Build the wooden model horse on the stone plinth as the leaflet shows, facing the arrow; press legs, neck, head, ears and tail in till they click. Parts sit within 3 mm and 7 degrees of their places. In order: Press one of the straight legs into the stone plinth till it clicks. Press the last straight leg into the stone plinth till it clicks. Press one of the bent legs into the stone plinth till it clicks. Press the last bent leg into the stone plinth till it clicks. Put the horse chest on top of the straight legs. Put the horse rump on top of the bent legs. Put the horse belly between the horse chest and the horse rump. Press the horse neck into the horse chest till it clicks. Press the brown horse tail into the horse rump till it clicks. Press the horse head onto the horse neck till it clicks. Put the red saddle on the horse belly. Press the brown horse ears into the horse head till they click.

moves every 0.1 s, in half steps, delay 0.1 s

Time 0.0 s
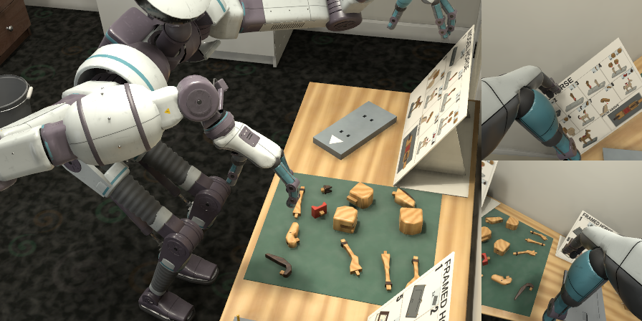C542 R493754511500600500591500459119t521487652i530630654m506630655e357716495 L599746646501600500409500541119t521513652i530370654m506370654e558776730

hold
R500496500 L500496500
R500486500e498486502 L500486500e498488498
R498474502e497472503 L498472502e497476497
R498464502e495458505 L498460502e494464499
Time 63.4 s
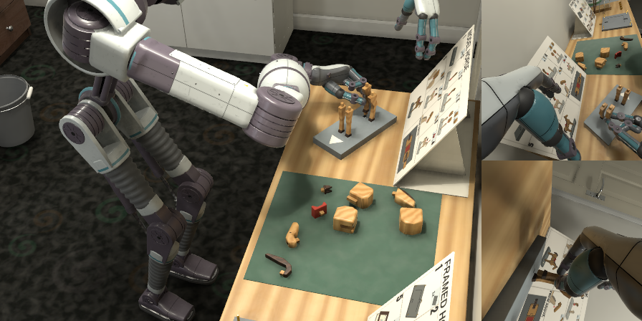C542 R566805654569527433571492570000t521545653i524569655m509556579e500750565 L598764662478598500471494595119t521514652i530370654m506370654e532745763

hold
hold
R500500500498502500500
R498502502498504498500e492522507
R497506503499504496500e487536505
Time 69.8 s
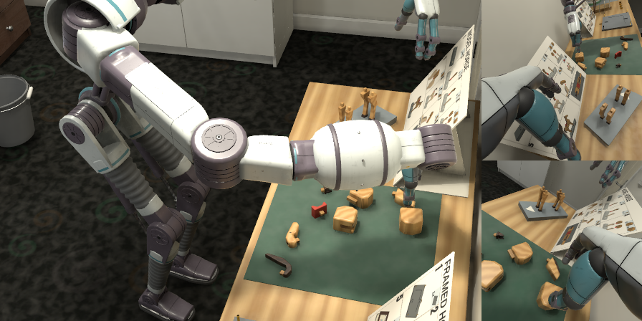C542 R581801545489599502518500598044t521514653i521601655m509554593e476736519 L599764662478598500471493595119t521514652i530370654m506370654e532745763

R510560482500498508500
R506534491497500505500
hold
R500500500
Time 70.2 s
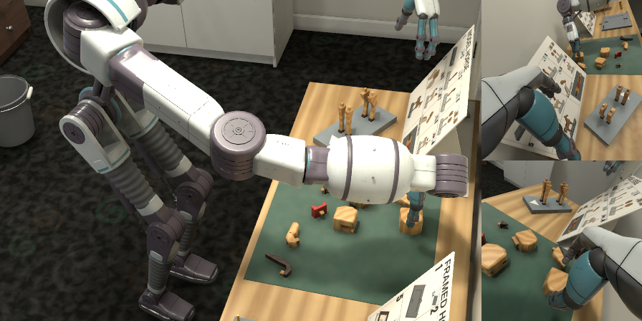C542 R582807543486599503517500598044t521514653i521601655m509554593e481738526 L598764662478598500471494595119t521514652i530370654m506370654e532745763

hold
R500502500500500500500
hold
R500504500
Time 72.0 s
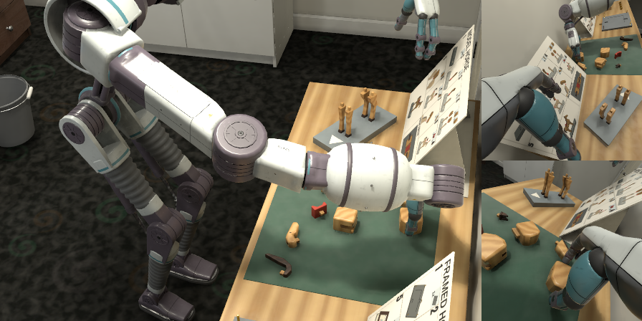C542 R582815543486599502517500598042t521515653i521601655m509554593e482742528 L598764662478598500471494595119t521514652i530370654m506370654e532745763

hold
Rt500504500i500495500
Rt500503500i500495500
Rt500503500i501494500
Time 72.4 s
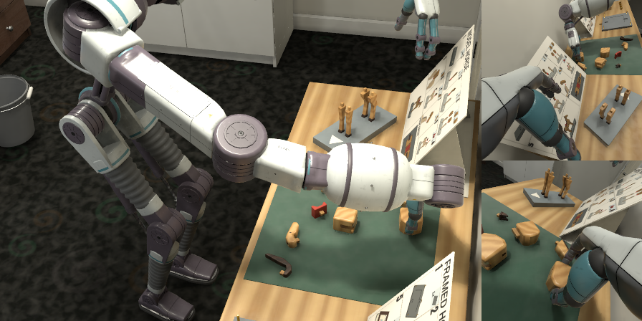C542 R582815543486599502517500598033t521521653i521595655m509554593e482742528 L598764662478598500471494595119t521514652i530370654m506370654e532745763

Rt500499500i500498500
Rt501508499i501491499m500500498
Rt502519497i503482497m500499496
Rt503527494i504475494
Rt502526494m500500496
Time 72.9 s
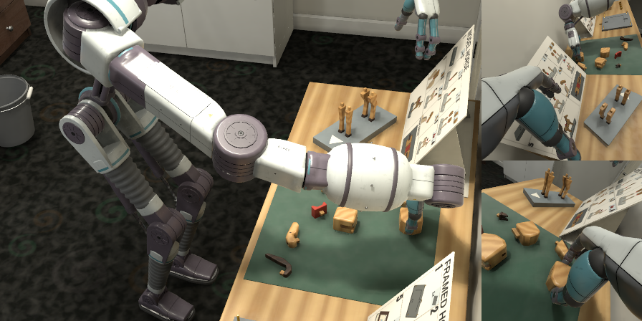C542 R582816543486599502517500598029t521523653i522592655m509554590e482742528 L598764662478598500471494595119t521514652i530370654m506370654e532745763

Rt502527494i503473494m500500496
Rm500500496
Rm500500496
Rm500500496
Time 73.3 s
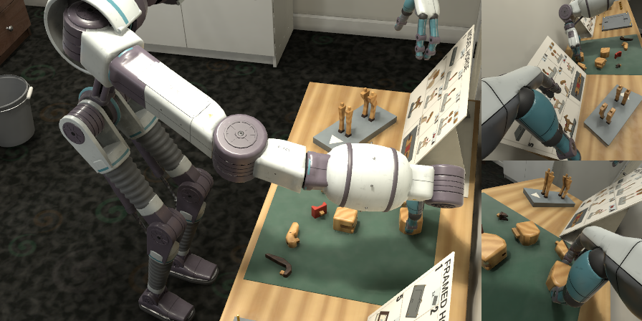C542 R582815543486599502517500598029t521524653i522592655m509554585e482742528 L598764662478598500471494595119t521514652i530370654m506370654e532745763

R500498500
R500494500m500500496
R500486500
R500478500
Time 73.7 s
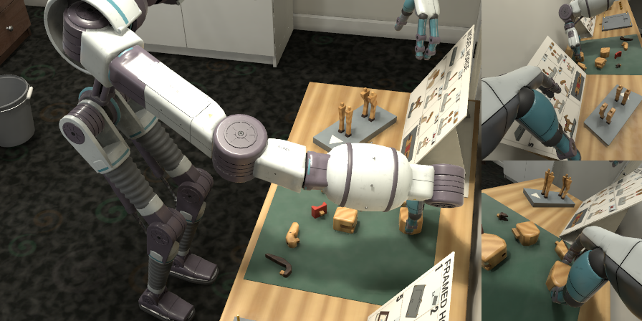C542 R582815543486599502517500598029t521524653i522592655m509554581e481741528 L598764662478598500471494595119t521514652i530370654m506370654e532745763

R501466506497502497500m500502498
R500452520490506492500e467474454
R495442540483510486500e452466436
R491440561477512483500e448464438
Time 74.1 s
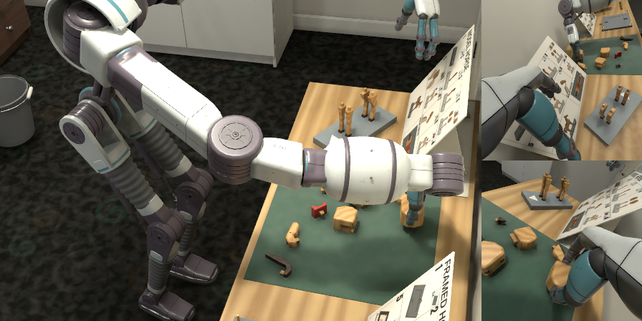C542 R582807546490599497520505598030t521524653i522591655m509556578e475736519 L599764662478597500471494595119t521514652i530370654m506370654e532745763

R486442581476514480500e454464447
R483444597473514476500e460458457
R475450607471514471500e469456465
R467456614472514467500e481456475
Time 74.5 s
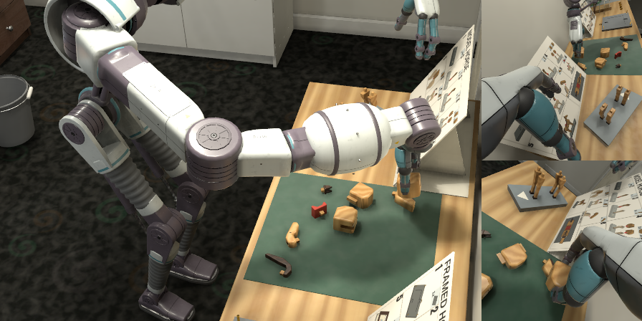C542 R579793566507596474534522591030t521524653i522591655m509556578e467727510 L599764662478598500471494595119t521514652i530370654m506370654e532745763

R463462615472514467500e494462489
R461464614473514463500
R456470615476512462500
R453476615476510460500
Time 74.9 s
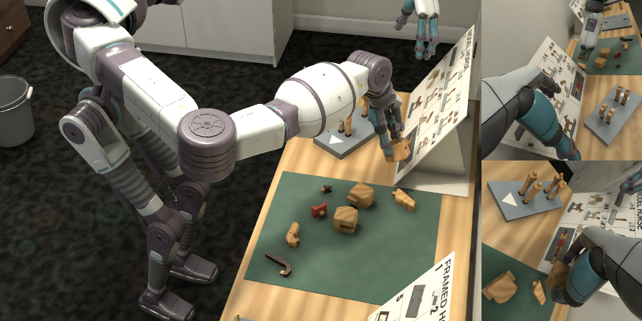C542 R571785589527584454550529582030t521524653i522591655m509556578e468721510 L598764662478598500471494595119t521514652i530370654m506370654e532745763

R451480612476510460500
R449486610474510458500
R450490606475510454500
R450496600478508452500e563538575
